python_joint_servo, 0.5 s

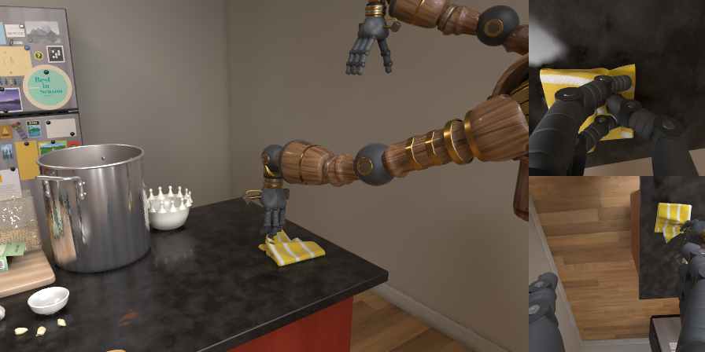R joints 111 -21 6 8 -116 -67, 666 15 1461, 0 0 -100, 0 100 0, 126, tips 0 -75 145, 23 74 147, 0 74 147, -23 74 147. L joints 59 8 29 3 -83 159, 744 337 985, 7 3 -100, 97 -24 6, 0, tips 0 -1 141, 23 5 142, 0 -15 149, -23 5 142. Torso joints 908. Camera -248 1031 1514, 79 -54 -28, -56 -83 0
right.servo_j([1.944, -0.367, 0.110, 0.146, -2.027, -1.162])
right.gripper.move(0.126)
right.move_thumb(0.000, -0.075, 0.145)
right.move_index(0.023, 0.074, 0.147)
right.move_middle(0.000, 0.074, 0.147)
right.move_ring(-0.023, 0.074, 0.147)
left.servo_j([1.025, 0.139, 0.500, 0.054, -1.456, 2.783])
left.gripper.move(0.000)
left.move_thumb(0.000, -0.001, 0.141)
left.move_index(0.023, 0.005, 0.142)
left.move_middle(0.000, -0.015, 0.149)
left.move_ring(-0.023, 0.005, 0.142)
torso.move(0.908)

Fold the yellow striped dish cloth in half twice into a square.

right.servo_j([1.942, -0.367, 0.113, 0.146, -2.028, -1.162])
left.servo_j([0.940, 0.146, 0.739, 0.082, -1.670, 2.587])
left.move_thumb(0.000, -0.011, 0.134)
left.move_index(0.023, 0.004, 0.142)
left.move_middle(0.000, 0.006, 0.141)
